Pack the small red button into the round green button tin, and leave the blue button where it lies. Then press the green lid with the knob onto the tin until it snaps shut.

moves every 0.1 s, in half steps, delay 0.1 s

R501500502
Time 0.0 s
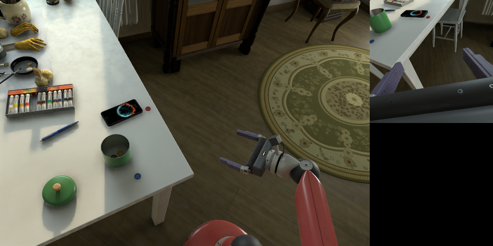C555 R560676355422537551552490585110e593656240

R489500509499496498500
R473498521499490494495
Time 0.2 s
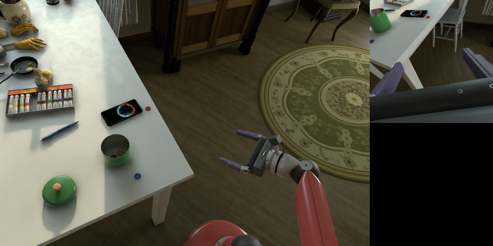C555 R559676356422537550550490586105e593656240

R450496538496480489500
R434496550495474484487
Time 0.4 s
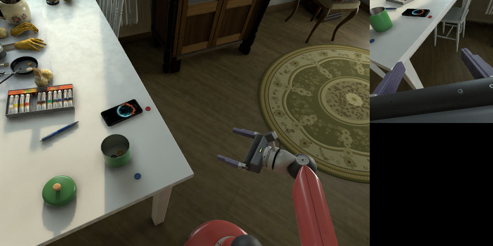C555 R553675360420542543542489590099e593653246

R421498560494470482500
R418498562494468482486
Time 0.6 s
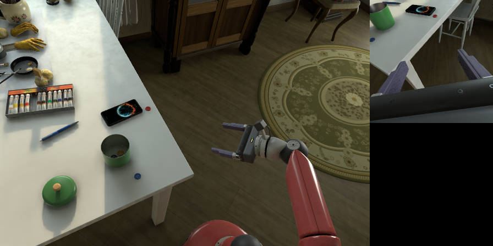C555 R547675365419547536535488593092e593649257

R418498562494466482500
R420498561494468482486
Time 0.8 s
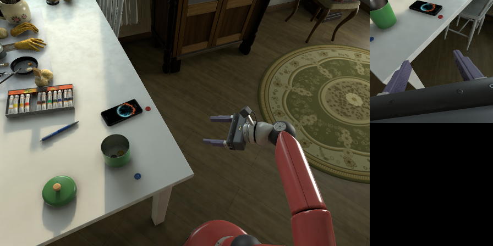C555 R538675371419553525522489597078e591645270

R421500562494468482500
R420502561494468482486
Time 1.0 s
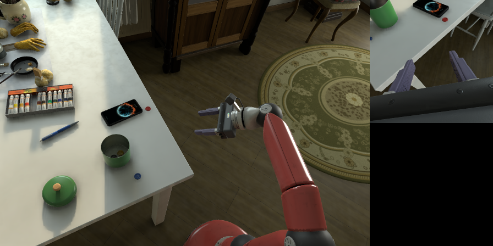C555 R530675378420559514510490599065e588644283

R420504561494468482500
R420504558494468482491
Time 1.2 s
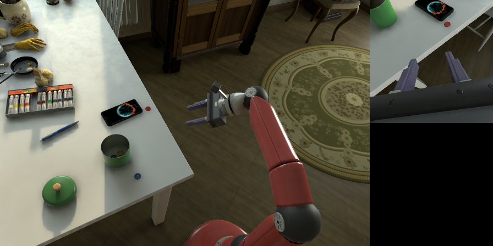C555 R521675384423564504498492600051e584645297

R420506558494468482500
R421508555494468482500
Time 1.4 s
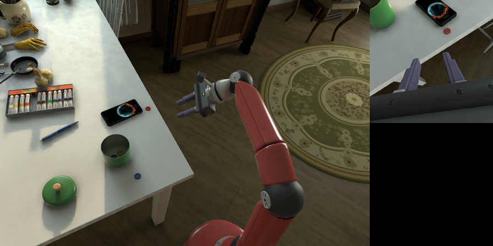C555 R511676392430571491483495598042e579648311

R421514551495470484500
R422520545496474486500
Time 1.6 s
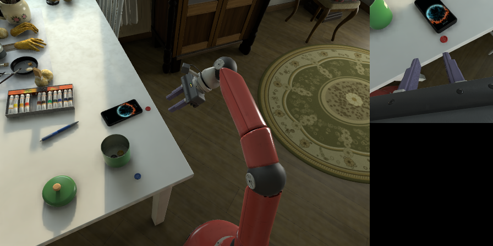C555 R503678397436574482472499596042e572655325

R433522532499482491500
R450520517
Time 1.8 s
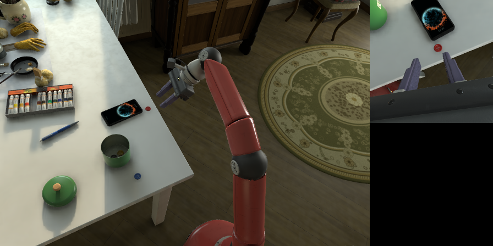C555 R497681400439576479467500594042e565662335

R471512505
hold
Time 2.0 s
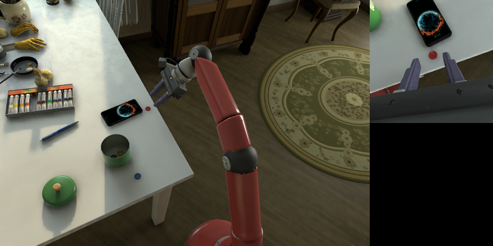C555 R493682401439576479466500594042e563663337

hold
hold
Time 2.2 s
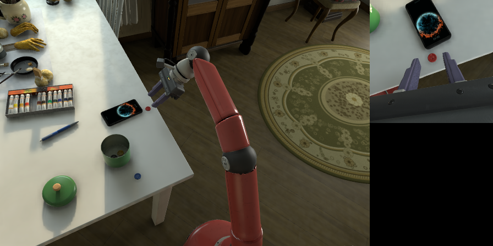C555 R493682401439576479467500594042e563663337

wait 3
R504496500
hold
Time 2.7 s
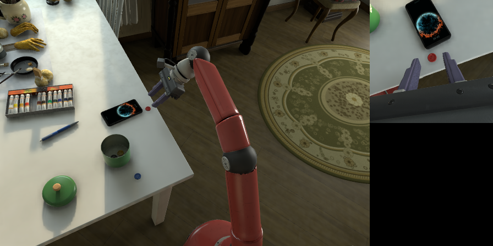C555 R493682401439576479467500594042e563663337

hold
hold
R492512493500500500488
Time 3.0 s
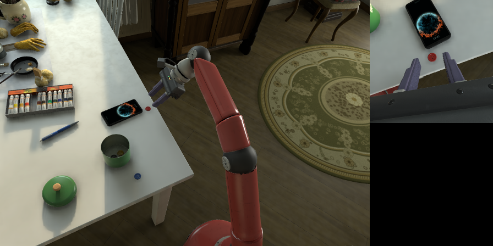C555 R493682401439576479467500594042e563663337

R480526489
R479532487
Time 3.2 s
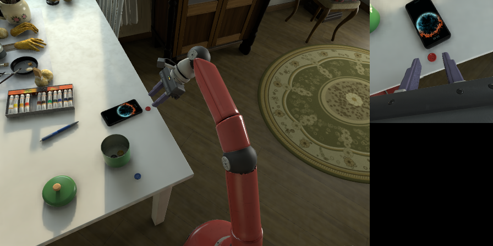C555 R491685400439576479467500594030e563663336

R486528492
R495520496500500500500
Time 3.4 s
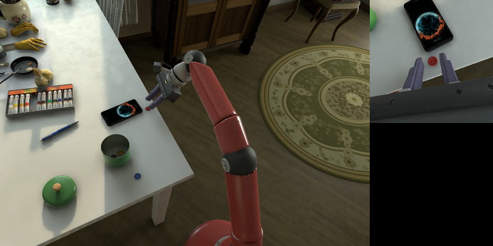C555 R490688399439576479467500594030e563662335

R499516498
R499512498
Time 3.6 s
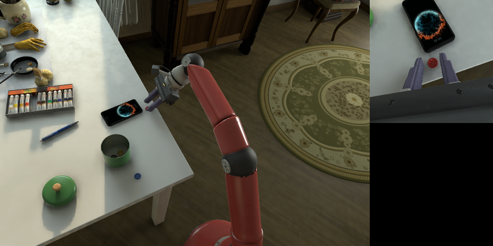C555 R489690399439576479467500594030e563662334

R499510498
hold
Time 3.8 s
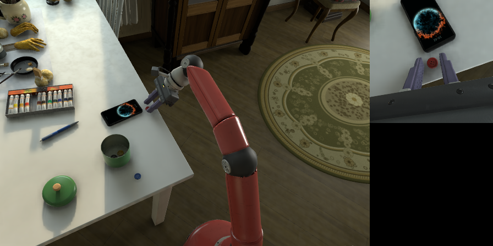C555 R489691399439576478467500594030e563662334

R502502499
hold
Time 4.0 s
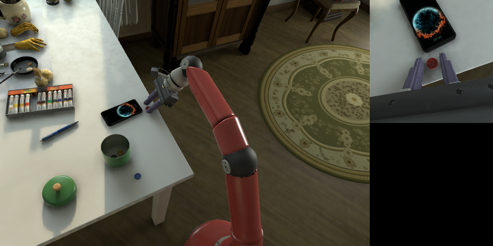C555 R489692399439576479467500594030e563662334

R502498499500500500480
hold
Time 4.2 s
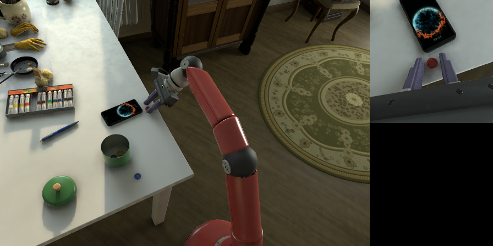C555 R489692399439576479467500594021e563662334

hold
hold
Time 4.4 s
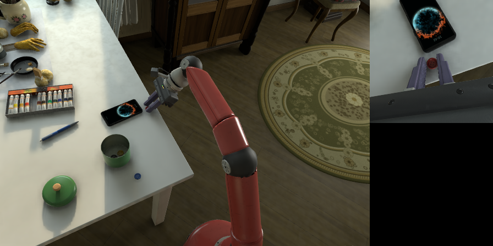C555 R489692399439576478467500594020e563662334

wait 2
R500476493
R497452483500502500500
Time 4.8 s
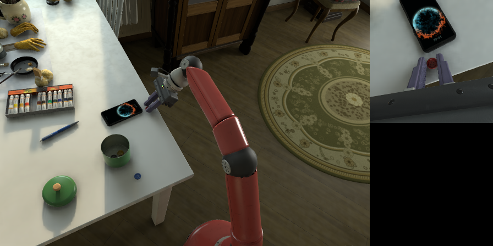C555 R489691399439576478467500594020e563662334

R491432461500510500500
R484426440499520498500
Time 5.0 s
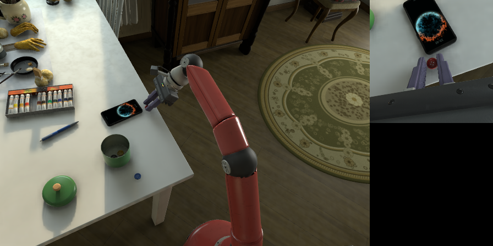C555 R488686396439577479468500595020e563660331

R480428422501526497500
R475438413501528495500
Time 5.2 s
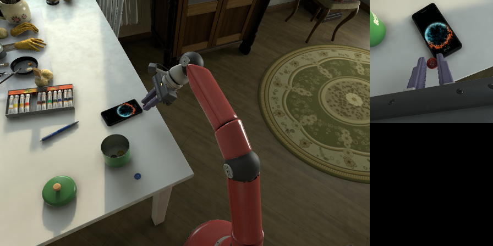C555 R486678389438577484476501597020e564655323

R474448407500528496500
R472456403500530496500
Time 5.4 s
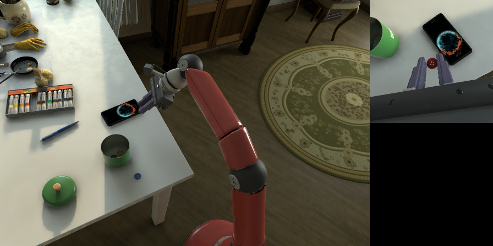C555 R483672380438578491486501599020e566651314

R472466400500530496500
R471474399501528495500
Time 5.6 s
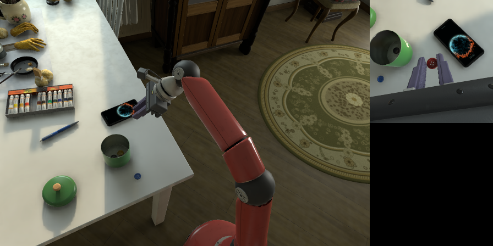C555 R479667368439579499499501600020e569648305

R471484401502526496500
R473496409501526497500
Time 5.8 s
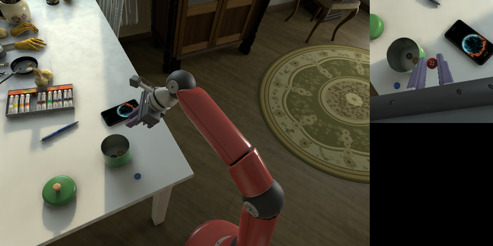C555 R475666357441580505509500600020e572646299

R479510431499518498500
R487520457499508498500
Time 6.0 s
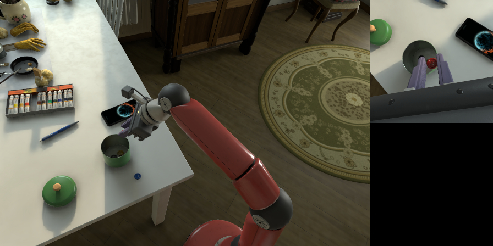C555 R473667349442581509516500599020e574645295

R493518481
hold
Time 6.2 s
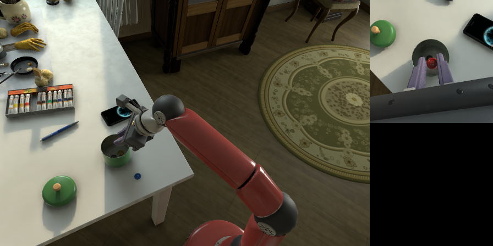C555 R472669347442581510517500599020e575645294

hold
hold
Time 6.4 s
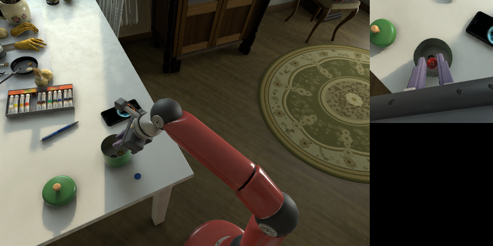C555 R472669347442581510517500599020e575645294

R498512501500502496500
R494530501498502489500
R487548501496500481500
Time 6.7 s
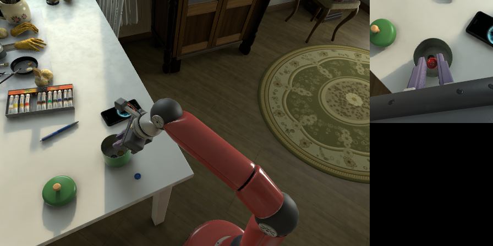C555 R471671347444582510518500598020e573646294

R485556502497500479500
R483558503496500477500
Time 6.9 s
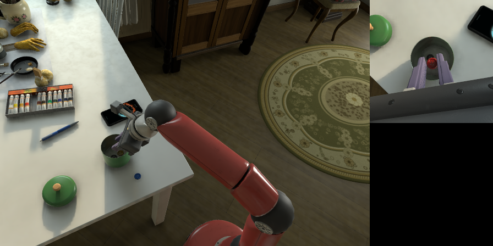C555 R469678348452587508518500598020e569647297

R488554503497500479500
R489542502499500487500
